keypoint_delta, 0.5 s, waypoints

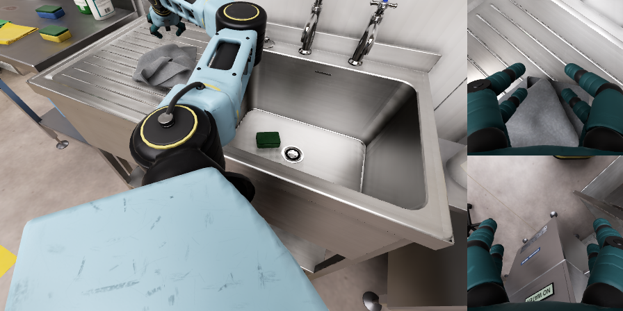R 427 267 -177, 0 100 0, -34 0 94, 112, tips 19 -66 131, 19 66 131, -19 66 131, -19 -66 131. L -231 323 795, -20 72 67, 96 0 28, 46, tips 19 31 131, 19 -31 131, -19 -32 132, -19 30 131. Camera 1300, 0 80 59, 100 0 0

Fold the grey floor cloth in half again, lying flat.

R500500500500500500500500500t500500500i500500500m500500500r500500500 L507528513471495499511495507t500491499i500510499m500512499r500492499
